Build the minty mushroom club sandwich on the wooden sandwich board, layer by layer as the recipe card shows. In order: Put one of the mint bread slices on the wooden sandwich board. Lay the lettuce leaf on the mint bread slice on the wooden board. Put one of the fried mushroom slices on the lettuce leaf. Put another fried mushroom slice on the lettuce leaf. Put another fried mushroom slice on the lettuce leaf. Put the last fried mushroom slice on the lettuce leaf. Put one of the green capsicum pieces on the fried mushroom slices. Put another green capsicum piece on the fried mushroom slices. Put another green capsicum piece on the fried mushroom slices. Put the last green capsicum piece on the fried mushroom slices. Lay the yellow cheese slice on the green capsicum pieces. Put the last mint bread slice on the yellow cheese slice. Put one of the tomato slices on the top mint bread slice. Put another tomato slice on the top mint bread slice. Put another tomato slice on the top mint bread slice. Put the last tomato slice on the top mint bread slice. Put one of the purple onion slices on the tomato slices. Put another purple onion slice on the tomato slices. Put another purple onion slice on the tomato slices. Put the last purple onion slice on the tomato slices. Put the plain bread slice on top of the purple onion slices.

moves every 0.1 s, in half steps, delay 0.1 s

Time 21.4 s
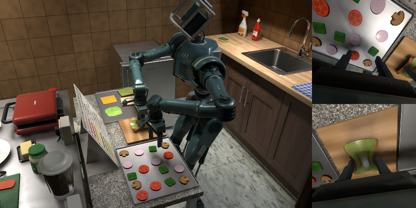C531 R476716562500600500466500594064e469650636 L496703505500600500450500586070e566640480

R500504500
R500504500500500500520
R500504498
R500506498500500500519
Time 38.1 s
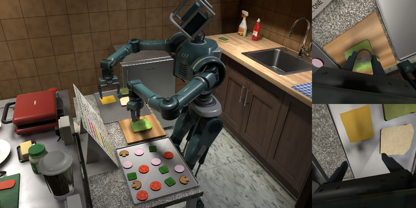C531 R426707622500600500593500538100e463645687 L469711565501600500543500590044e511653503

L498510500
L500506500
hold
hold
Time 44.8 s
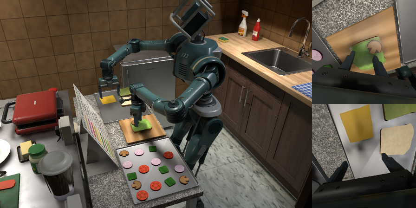C531 R425707622500600500593500538100e463645687 L475713555500600500523500597053e518654497

L559498397500438500500
L557498400500438498500
L555498400500440498500
L556498402500440500500
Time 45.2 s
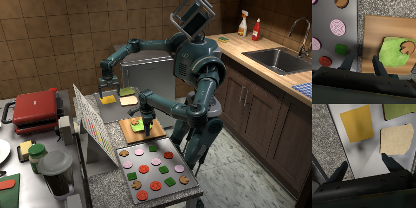C531 R426707622500600500593500538100e463645687 L487712534500600500478500598053e540651485

L556498406500440500500
L558498406500440498500
L558496402500438500500
L557494400500438500500
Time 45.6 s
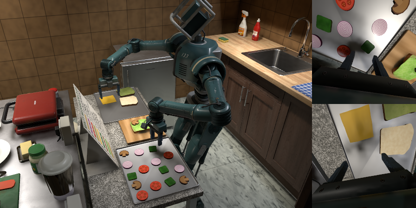C531 R426707622500600500593500538100e463645687 L499712514500600500439500579053e562646480

L555494400500440500500
L555494398500440498500
L555498400500440498500
L556500402500440500500e565478516
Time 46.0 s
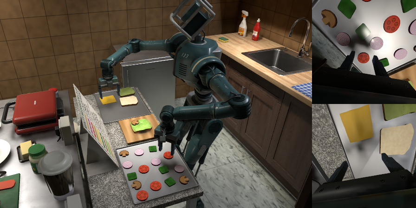C531 R426707622500600500593500538100e463645687 L511711493500600500410500545053e581638482

L556500404500438500500e555484517
L556498404500440500500e545486516
L556502406498444498500e534486514
L543516430498458500500e517492508
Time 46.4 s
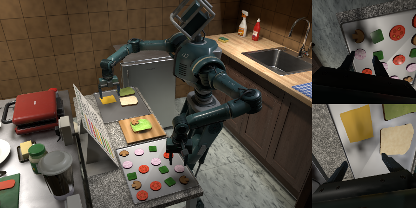C531 R426707622500600500593500538100e463645687 L523711473500600501400500502053e593634485

L527528458500474500500e504500501
L512526482500488500500
L501518494
L500512500
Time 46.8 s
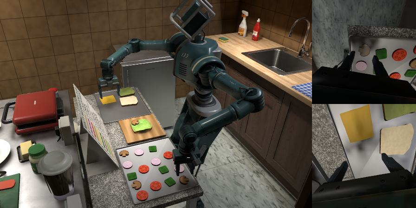C531 R426707622500600500593500538100e463644687 L528715465499600500401500484053e595633486

hold
L500502500
hold
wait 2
L498520500500500500496
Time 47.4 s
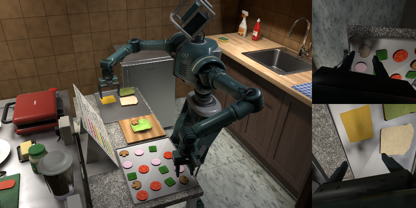C531 R426707622500600500593500538100e463644687 L528716465500600500401500485053e595634486

L496538501
L498542500
L498534500
L500522500
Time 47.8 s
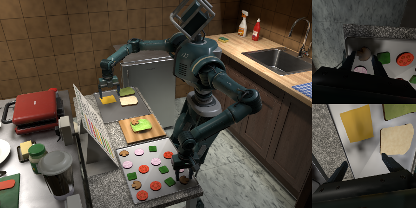C531 R425707622500600500593500538100e463644687 L527723465500600500401500485049e592634485

L500512500
hold
hold
L500502498500500500491
hold
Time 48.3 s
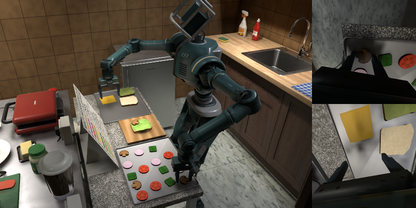C531 R426707622500600500593500538100e463644687 L527725465500600500401500485049e591635484

hold
hold
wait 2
L500492500
L498478502
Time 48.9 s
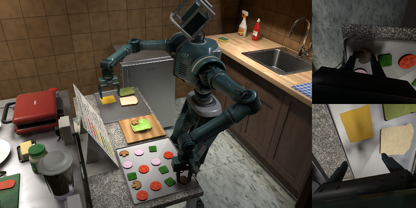C531 R426707622500600500593500538100e463644687 L527725465500600500401500485040e591635484

L490464515500502500500
L480460533500506500500
L465466557500512500500
L450476581500518500500
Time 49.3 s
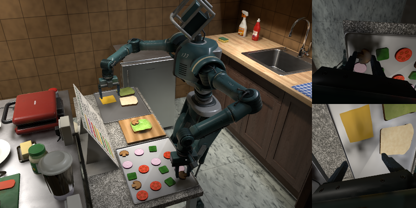C531 R426707622500600500593500538100e463644687 L525719468500600500401500487040e592634485

L440486595500520500500
L440490599500518500500
L440490599500518500500
L438490597502520500500
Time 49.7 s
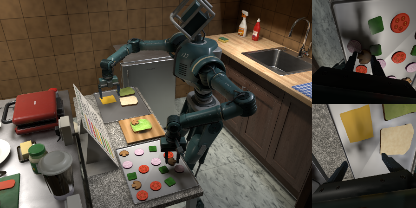C531 R426707622500600500593500538100e463644687 L514715486500600500400500500040e586637483

L438490595502520500500
L438490595500518500500
L440490597500518500500
L440488597500520500500e404522503
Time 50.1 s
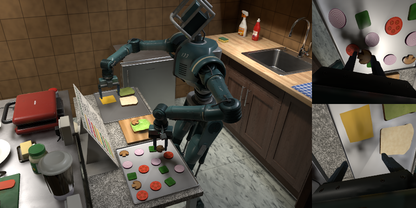C531 R426707622500600500593500538100e463644687 L501713506500600500401500513040e570643480

L440490599502520500500
L442490596500520500500
L444492596500520500500
L442490594500518502500
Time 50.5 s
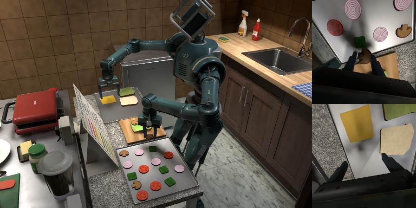C531 R426707622500600500593500538100e463645687 L488711527500600500404500527040e548648482

L442492594502518502500
L443496590502518500500
L457506572500514500500
L472514550500510500500
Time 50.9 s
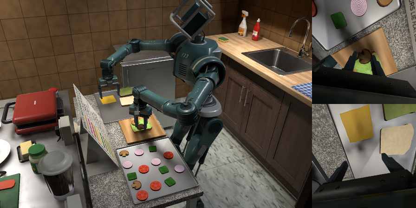C531 R426707622500600500593500538100e463645687 L476709546500600500408500540040e527652491

L487516526
L495514509500502502500
L500510500
hold
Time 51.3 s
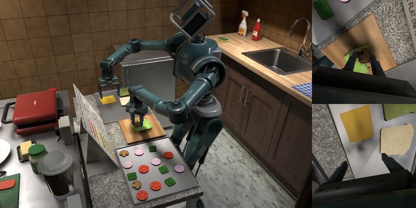C531 R426707622500600500593500538100e463645687 L472712553500600500410500544040e520654495

L500502502
hold
L500500500
hold
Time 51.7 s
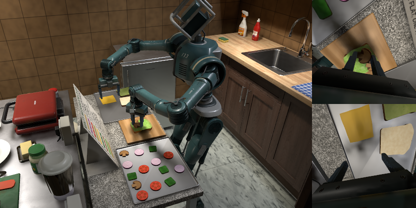C531 R426707622500600500593500538100e463645687 L472713553500600500410500544040e521654495

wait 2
L502512500
L502526502
L502530502
L500522500500500500509
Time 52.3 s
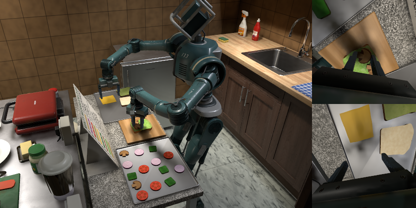C531 R426707622500600500593500538100e463645687 L473716553500600500410500544040e521656495

L500512500
hold
hold
hold
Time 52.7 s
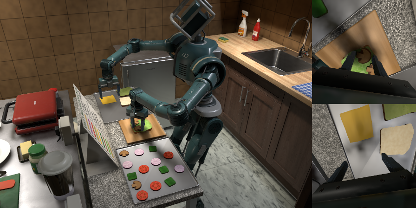C531 R426707622500600500593500538100e463645687 L472718553500600500410500544049e521657496

hold
L500490500
L498480500500502500500
L494472489500508500500e501478494
L490472473500518500503
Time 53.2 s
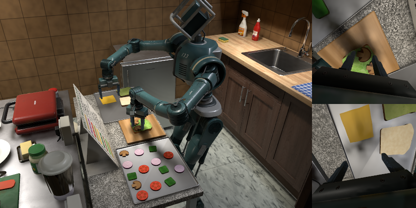C531 R426707622500600500593500538100e463645687 L472716553500600500411500546049e521656496

L481478446500534500500
L474488423500550500500
L468492407500558500500
L467494403500560500500
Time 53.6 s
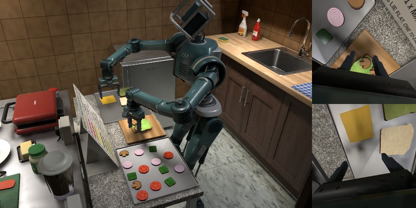C531 R426707622500600500593500538100e463644687 L468712541500600500427500568052e524651492

L467494403500560500500
L467496403500560500500
L465498406500560500500
L468502413498556500500
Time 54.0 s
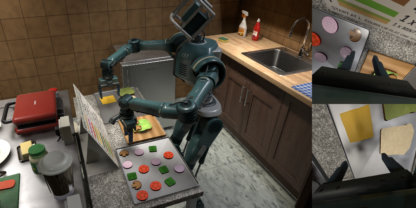C531 R426707622500600500593500538100e463644687 L462711520500600501462499593052e529649489

L478516438498542500500
L487528465498524500500
L494528489500510500500
L498518498
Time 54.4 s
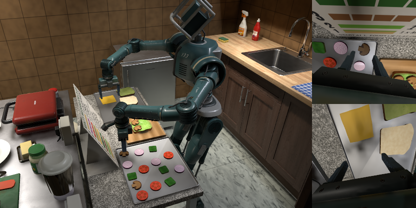C531 R426707622500600500593500538100e463644687 L458715509500600500487500599052e529649489

L498508502
L500504502
L500504502
hold
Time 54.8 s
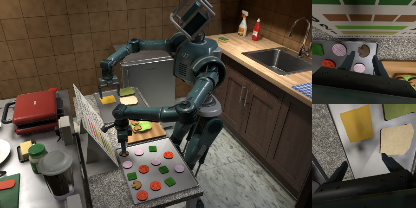C531 R426707622500600500593500538100e463644687 L457716509500600501488499599052e529650489

hold
hold
L500520500
L500540500
L500546500
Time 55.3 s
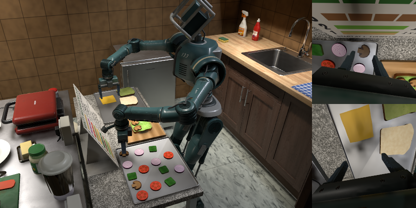C531 R426707622500600500593500538100e463644687 L457718509500600501487500599052e529651490

L498536500
L498520502
hold
hold
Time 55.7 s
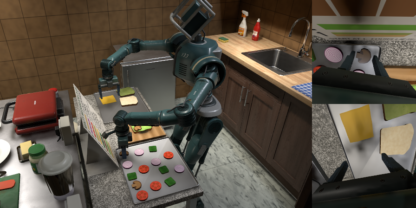C531 R426707622500600500593500538100e463644687 L457725509500600500487500599053e528654491

L500502500500500500487
hold
hold
hold
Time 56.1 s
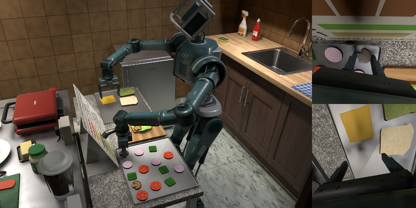C531 R426707622500600500593500538100e463644687 L457725509500600500487500599040e528654491

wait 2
L500490500
L501478504500502500500
L506462515500506500500
L519454534500510500500
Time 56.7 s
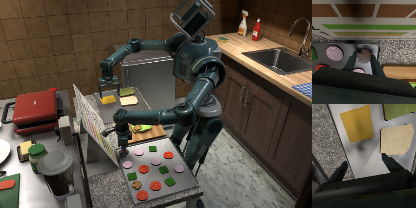C531 R426707622500600500593500538100e463644687 L457722510500600500488500599040e528653490

L534460560500520500500
L547470581500528500500
L555478594500532500500
L559482595500534500500
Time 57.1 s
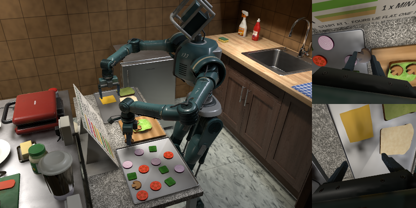C531 R426707622500600500593500538100e463644687 L465715523500600500504500600040e531650489

L561484597500534498500e490492503
L561484597502534498500
L559482597502534498500
L556486591500532500500
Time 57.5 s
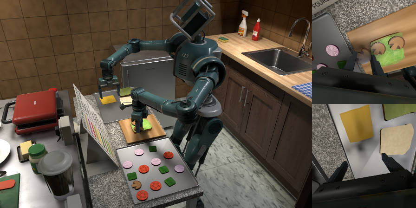C531 R426707622500600500593500538100e463645687 L477711543500600500529500596040e529649489

L544498573500524500500
L529510551502518500500
L513516524
L505514509
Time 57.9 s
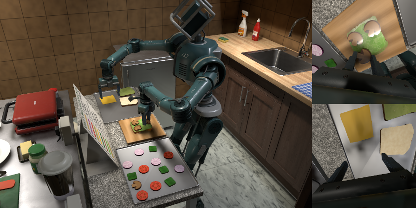C531 R426707622500600500593500538100e463645687 L485711557499600500544500590040e524651492

L500510502500500498500
L500506500
hold
hold
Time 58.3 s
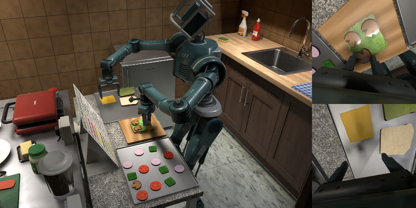C531 R426707622500600500593500538100e463645687 L486713558500600500544500590040e523652493

hold
L500514500
L500526498
L502528498
L502522500500500502509
